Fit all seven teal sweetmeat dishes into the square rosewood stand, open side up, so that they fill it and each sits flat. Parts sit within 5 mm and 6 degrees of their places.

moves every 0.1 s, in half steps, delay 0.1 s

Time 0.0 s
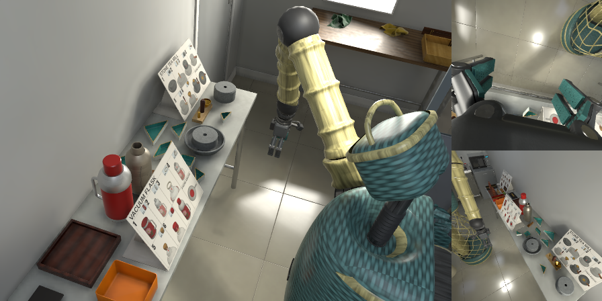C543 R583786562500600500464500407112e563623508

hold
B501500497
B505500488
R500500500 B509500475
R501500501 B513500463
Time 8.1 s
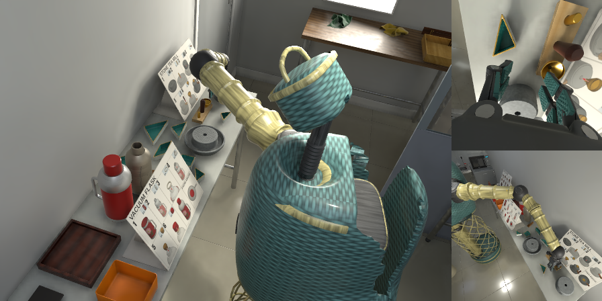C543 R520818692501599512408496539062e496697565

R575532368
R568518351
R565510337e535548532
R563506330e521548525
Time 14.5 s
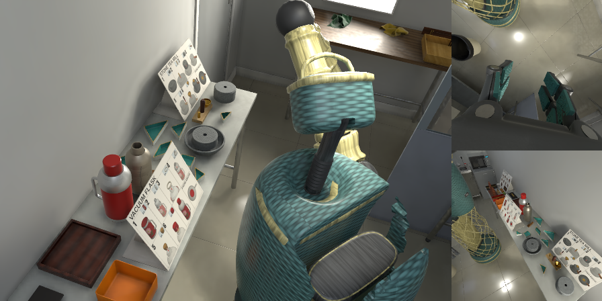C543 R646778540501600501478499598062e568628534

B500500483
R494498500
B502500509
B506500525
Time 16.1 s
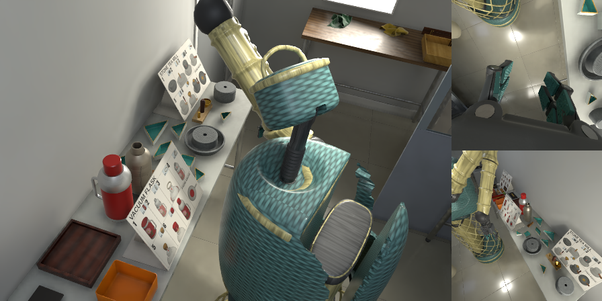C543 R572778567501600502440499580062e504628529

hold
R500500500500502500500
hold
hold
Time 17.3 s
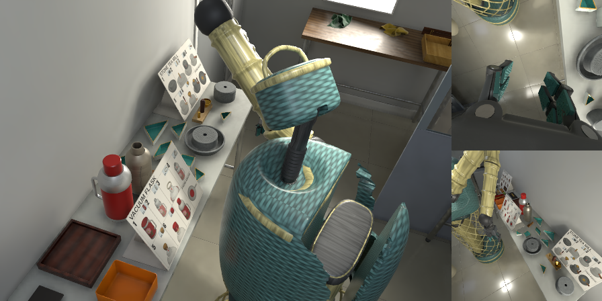C543 R569783577500600502437499578062e503633534

R463540588500490500500e486550539
R462542592500490500500e489552542
R465542592501490501500e493554543
R466542594501490501500e495554541
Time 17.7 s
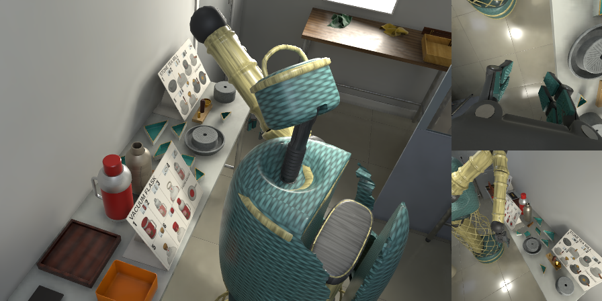C543 R562792596501600501432500573062e500645543

R463542594501490501500e496556540
R463542594501490501500e499556540
R463542594501490501500e498560538
R465542592501490501500e499564540
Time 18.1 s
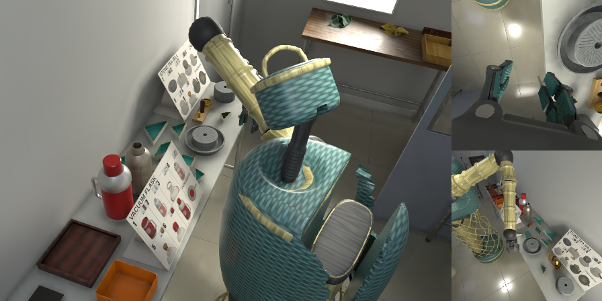C543 R554801617500600500426500568062e499659551

R463542591501490501500
R463544591501490501500
R463542594501490501500e507566536
R463540594501490501500e506574535
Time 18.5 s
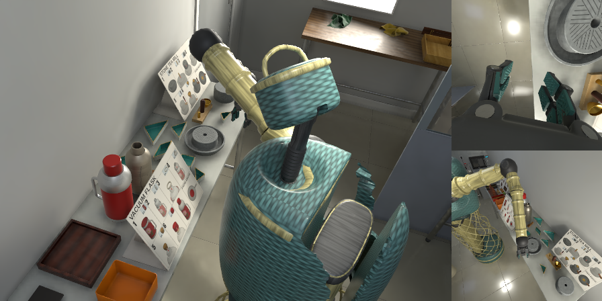C543 R546811637500600499422500562062e499674560

R463540594503490500500
R466540594503490500500
R466540594501490501500
R466540594501490501500e529576537
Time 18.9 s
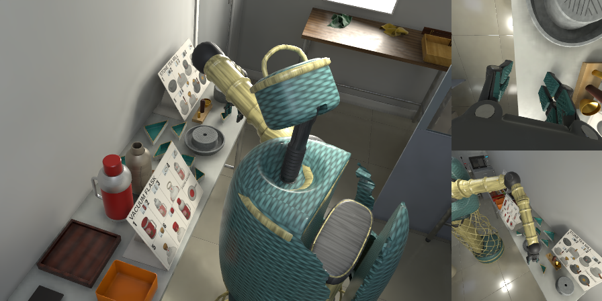C543 R539820657500600499417501556062e503690568

R467538589501492501500e531580537
R468538582503492503500e534578534
R473532565503494503500
R481524545501496501500
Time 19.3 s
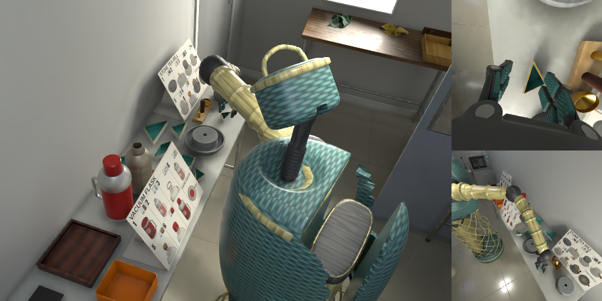C543 R532829675500600499414501551062e510707575

R491512524
R495506509
hold
hold
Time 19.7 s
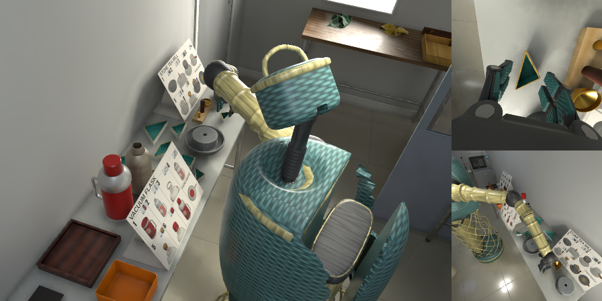C543 R531831678500600499414501551062e512712577

hold
hold
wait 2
R500496497
R496496496
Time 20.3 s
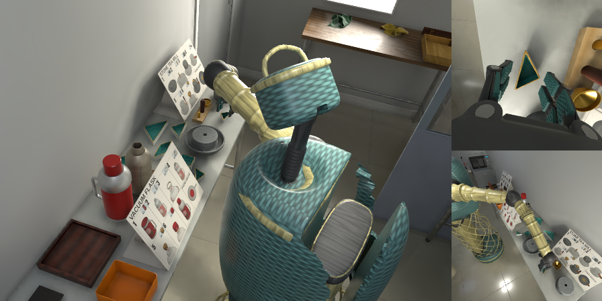C543 R531831678500600499414500551062e512711577

R496496496
hold
hold
hold
R497504500
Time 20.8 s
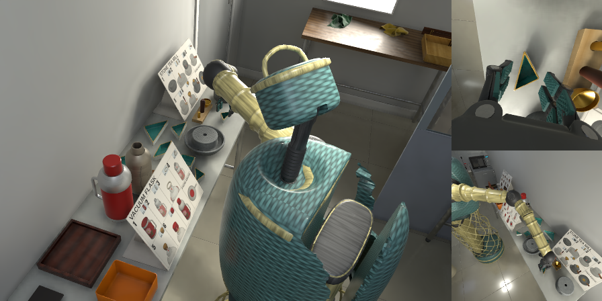C543 R530831678500600499414500551062e512711576

R496512502
R496522502
R496526502503498500500
R499522499
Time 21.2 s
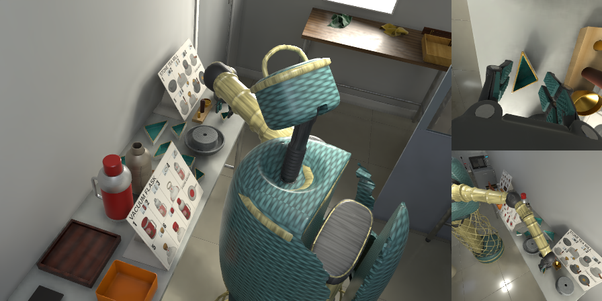C543 R529835679500600500413500550062e513714577

R500514497500500500500
R500506497
R499502499
hold
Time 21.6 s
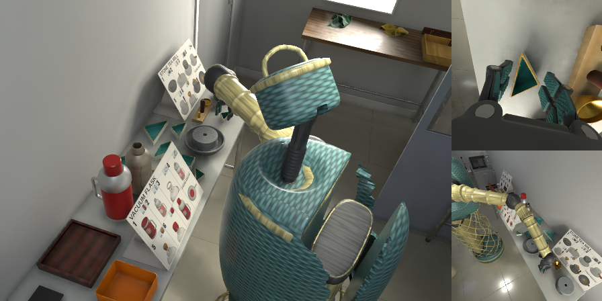C543 R529837678500600500413500550062e513716577

R499498499500500500472
R500498497
hold
hold
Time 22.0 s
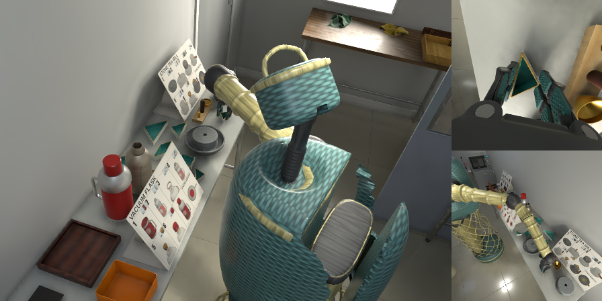C543 R529837678500600500414500550043e513716577

R500500500
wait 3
R500492497
R500480497e493488496
R497452494e484466491
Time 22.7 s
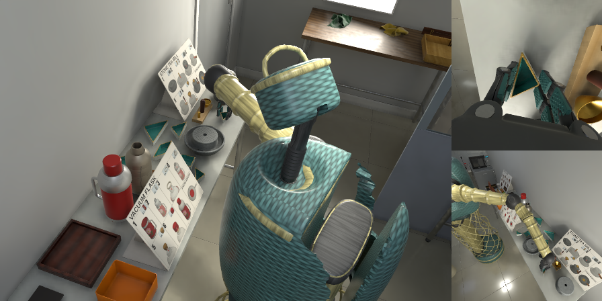C543 R529837678500600500413500550043e513715577

R490424488500498500500e477442484
R476404470500492500500e463418472
R459396450500486500500e447406454
R446394429500482497500
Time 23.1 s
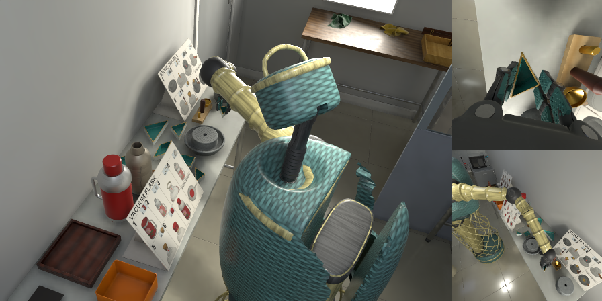C543 R526821674499600500412499547042e505698571

R436394412499476499500
R433394401499474499500e438388411
R434394397499474499500e442396404
R437396394497472497500e450400398
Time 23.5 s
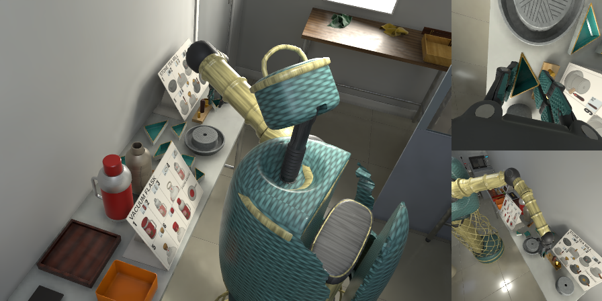C543 R513799656499600501405499531042e491674552

R438396390497472497500e458398392
R442396388499472499500e465404387
R447398386497472500500e472410382
R451410385497472500500e478422385
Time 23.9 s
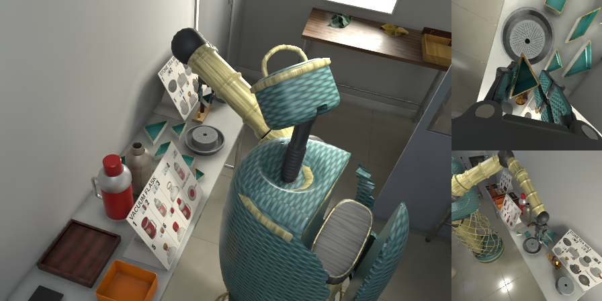C543 R500777633499600501401499510042e484653528

R452430386497474497500e482434389
R454458387497474497500e495438401
R455482386497472500500e526420429
R456494385497472500500e547410448
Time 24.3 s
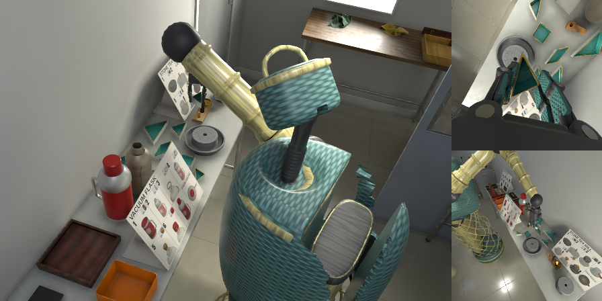C543 R490764609500600501400500491042e484637507

R459496384497472500500e562408462
R459498382497472500500e555424461
R456498382500472500500e550434459
R458500383500472500500e551440468
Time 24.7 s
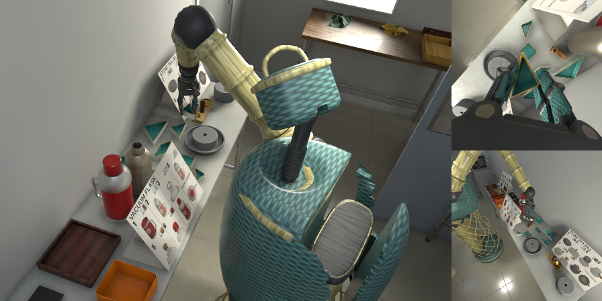C543 R481764584500600500404500470042e495620497

R462498384497472500500e541452464
R465498387497474500500e537460466
R464500386499474501500e529466462
R461500386499472501500e528470466
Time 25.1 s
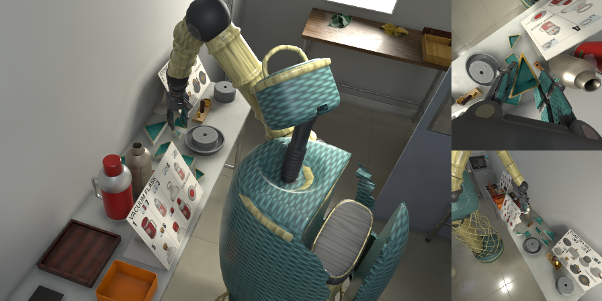C543 R472764560500600501412500452042e502611488

R459500384499472499500e524476465
R459500387499474499500e524478471
R459500387497474500500e525480482
R452498389499472501500e519482482
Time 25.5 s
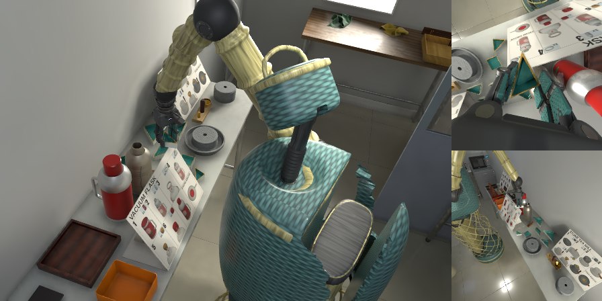C543 R464764535501600501424501435042e507607481

R450498389497472500500e512488484
R445498391497474500500e508494494
R441500392497474500500e504498501
R437502397499472501500e496504504
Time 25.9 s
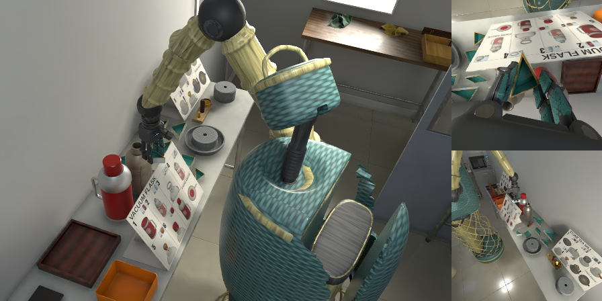C543 R452764511501600501439501421042e508605477

R435502403499472501500e488508508
R428500404499474501500e481514512
R419502407497474500500e473522524
R414510416497476500500e462536533
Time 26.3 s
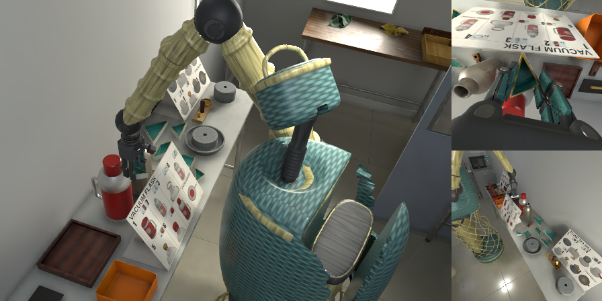C543 R437764490500600501456501410042e504608478

R409524425499480501500e448550536
R408550438499488501500e428568537
R408576449499494501500e416584521
R428594464499496501500e419590515
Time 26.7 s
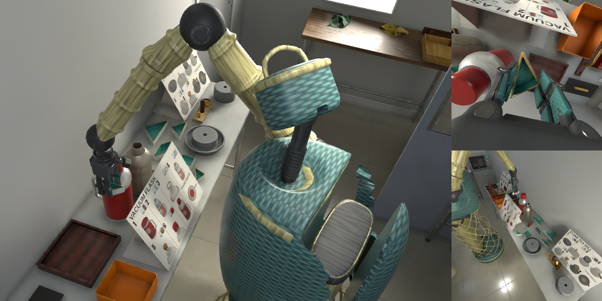C543 R418771475501600500468500405042e489622484

R452602478e431588529
R478600494e443580532
R496600502e453572519
R503590503e461564519
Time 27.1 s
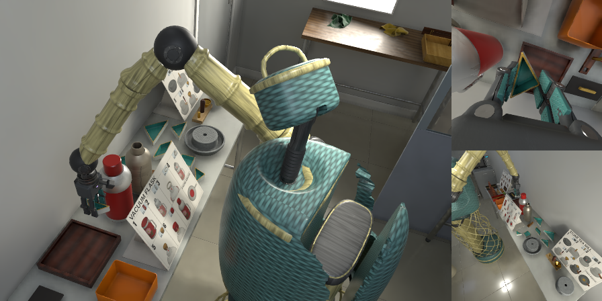C543 R409793471501600500470500405042e476640489

R504578501e468556514
R501550501e479536505
R501526501e489518498
Re497504497
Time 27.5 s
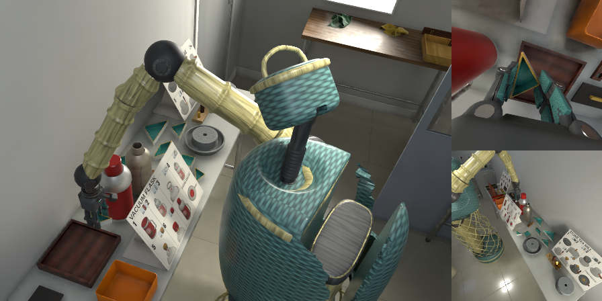C543 R409807471500600500469500405042e471648491

R503502500
hold
hold
hold
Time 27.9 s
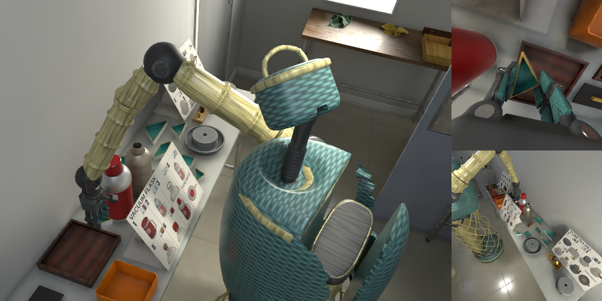C543 R409807471500600500469500405042e471649491

hold
R503500500
hold
hold
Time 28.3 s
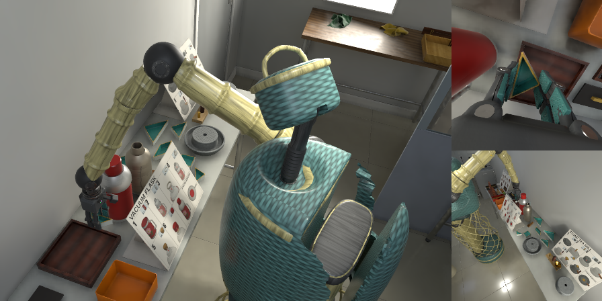C543 R409808471500600500469500405042e471649491

hold
R500506500e497506506
R500516500e495514512
R500538497501502501500e486532512
R500556494e479546511
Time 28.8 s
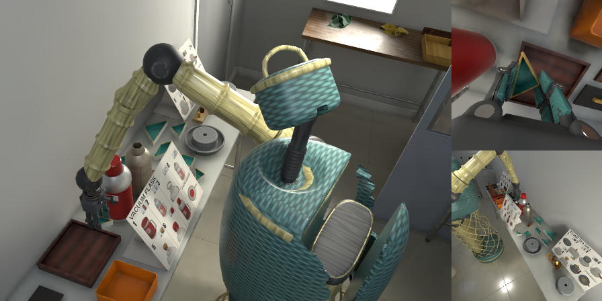C543 R409812471500600500469500405042e470652493

R501568493500502503500e475554510
R500564494e476554511
R501544496e485540511
R501522499500502500500e493522510
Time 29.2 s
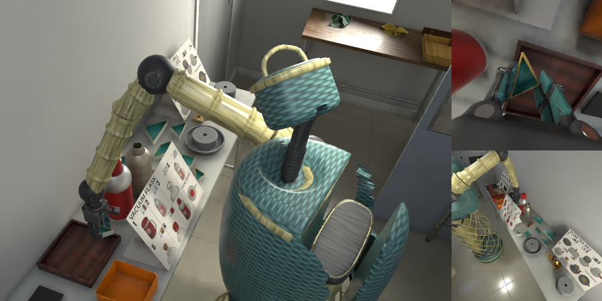C543 R409825470499600500468500405042e465663496

R503508500e497510506
R500500500500500500500
hold
hold
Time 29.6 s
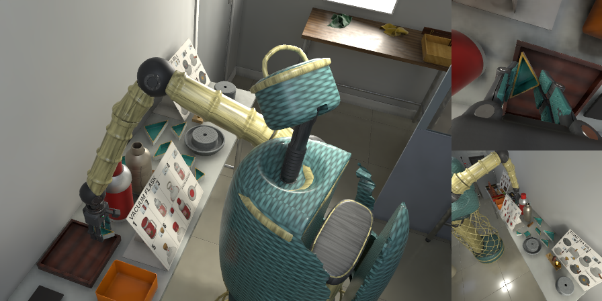C543 R409826470499600500467500405042e465664497

R501500499
R501504499
R501508499
R501510499
R500512500
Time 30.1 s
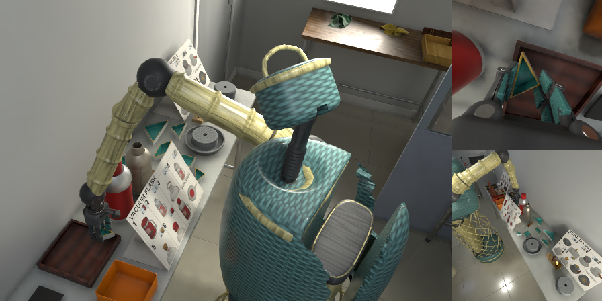C543 R409827470499600500467500405042e464666496

R501512501e497512506
R501510501e499512513
R500508503e499510510
R502508504e499510510
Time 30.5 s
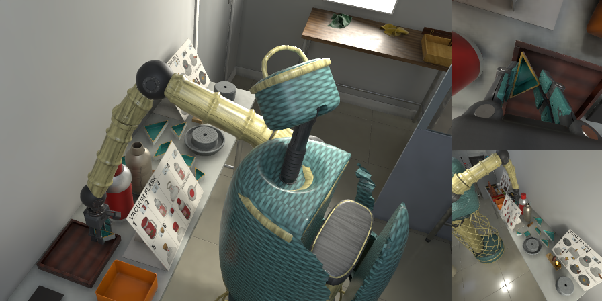C543 R410830470499600500467500405042e464668498

R503510503e499510513
R503510503
R501510501
R500512500
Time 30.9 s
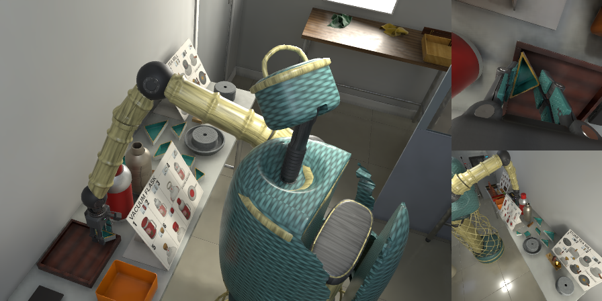C543 R410832471499600500467500405042e464670500

R500498500
hold
R500500500
hold
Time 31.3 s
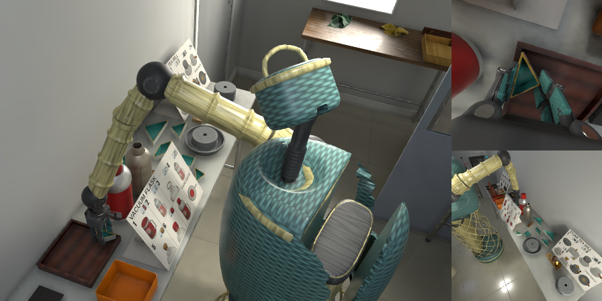C543 R410832471499600500467500405042e464670500

hold
hold
R499500499500500500515
R499500499500500500513
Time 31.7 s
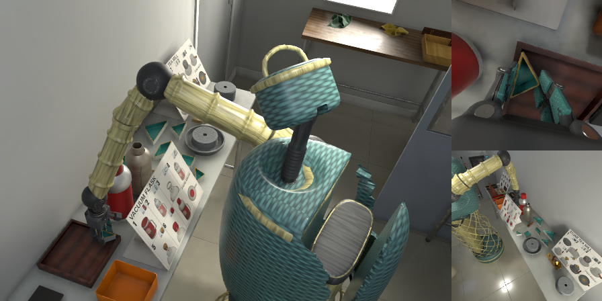C543 R410832471499600500467500405042e464670500

hold
hold
hold
hold
R500492500
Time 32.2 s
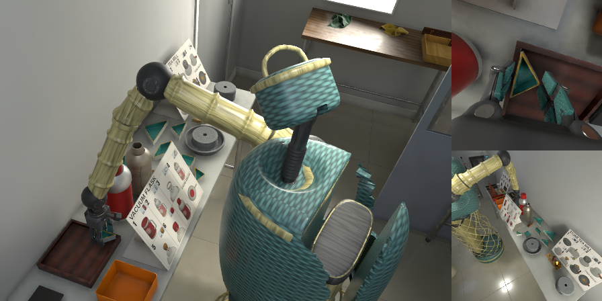C543 R410832471499600500467500405055e464670499

R500480500
R500452500
R503428500500500500463
R501408501e533434520
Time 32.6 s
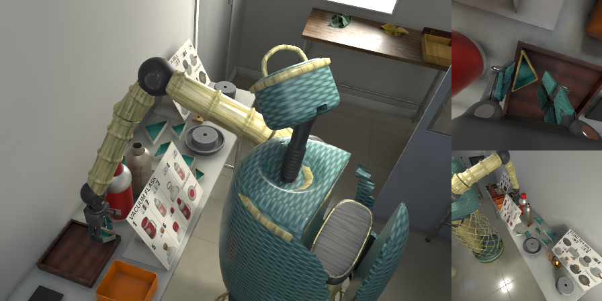C543 R410822471499600500467500405053e467662500

R500402500e538434524
R499400501e541434524
R500400500e542436522
R500400500e543438521
